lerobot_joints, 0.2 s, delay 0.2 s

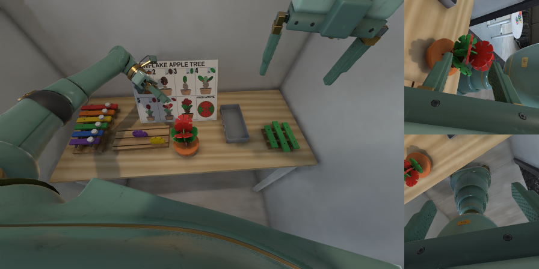R joints 128 28 -97 102 -97 113 -144, 401 -95 471, 0 0 -100, 0 -100 0, 110. L joints 60 45 -54 60 164 -119 -4, 487 264 234, -26 -82 -51, -68 -22 70, 55. Torso joints 393. Base. Camera 115 18 636, 52 14 -84, 25 -97 0
{"right_j1.pos": 128.1, "right_j2.pos": 28.0, "right_j3.pos": -97.0, "right_j4.pos": 102.2, "right_j5.pos": -96.8, "right_j6.pos": 113.4, "right_j7.pos": -144.3, "right_grip.pos": 100, "left_j1.pos": 59.8, "left_j2.pos": 45.2, "left_j3.pos": -53.8, "left_j4.pos": 59.5, "left_j5.pos": 163.6, "left_j6.pos": -119.0, "left_j7.pos": -3.6, "left_grip.pos": 50, "t1.pos": 393.4, "forward.pos": 0.0, "left.pos": 0.0, "turn_left.pos": 0.0}

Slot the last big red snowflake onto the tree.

{"done": true}
